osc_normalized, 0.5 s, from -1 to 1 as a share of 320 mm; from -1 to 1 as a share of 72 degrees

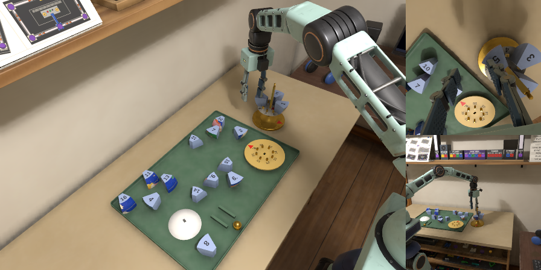R 604 -343 136, 1 0 -100, -48 -88 -1, 54. Base. Camera 198 425 791, 45 -53 -72, -78 -63 -3

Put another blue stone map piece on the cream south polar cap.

[0.141, 0.394, -0.024, 0.005, 0.002, -0.398, 0.17, 0.000, 0.000, 0.000]
